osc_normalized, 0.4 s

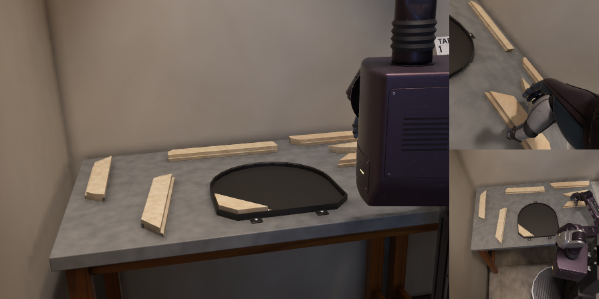R 13 -591 86, 1 1 -100, 50 -86 0, 62, tips 13 2 105, 17 77 106, 3 76 105, -11 77 102, -23 79 90. Base. Camera 253 804 527, 12 -94 -32, -99 -11 -5

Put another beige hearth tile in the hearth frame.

[-0.195, -0.179, -0.061, -0.007, 0.010, -0.309, -0.55, 0.000, 0.000, 0.000, 0.000, 0.000, 0.000, 0.000, 0.000, 0.000, 0.000, 0.000, 0.000, 0.000, 0.000, 0.000, 0.000, 0.000, 0.000]
